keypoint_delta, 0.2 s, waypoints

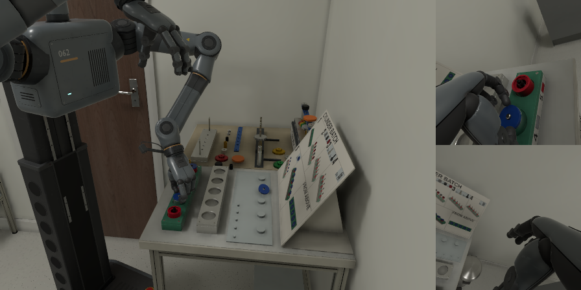R -122 154 740, 0 100 -1, 89 -1 -45, 96, tips 17 -13 122, 29 106 123, 6 107 125, -18 107 121. L -121 602 869, -1 100 -2, -56 1 83, 20, tips 15 -19 107, 26 -67 108, 6 -45 64, -14 -43 57. Base. Camera 645, 0 43 90, 100 0 0

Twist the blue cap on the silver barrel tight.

R501502500499498501499500501t500500500 L503510489515500490487500508t504477493i498519490m500500500r500501501 B500500499
